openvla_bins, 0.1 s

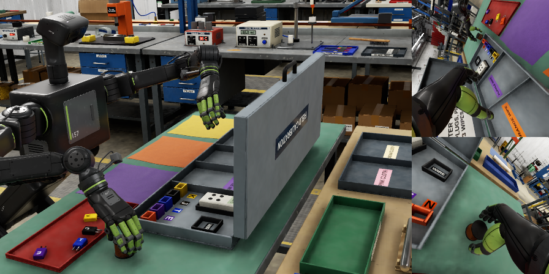R -199 252 1227, 5 94 34, 81 17 -57, 72, tips 15 4 124, 21 91 125, 4 90 125, -12 91 122, -28 93 108. L 32 -55 1607, 42 90 15, 42 -33 84, 90, tips 15 6 124, 21 -99 126, 4 -100 126, -13 -100 122, -28 -100 105. Base. Camera 679, -5 -94 -34

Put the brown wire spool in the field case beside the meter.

128 128 128 128 128 128 154 128 128 128 128 128 128 128 125 128 128 124 128 128 128 128 128 128 128 128 128 128 240 128 128 128 128 128 128 128 128 128 128 128 128 128 128 128 128 128 128
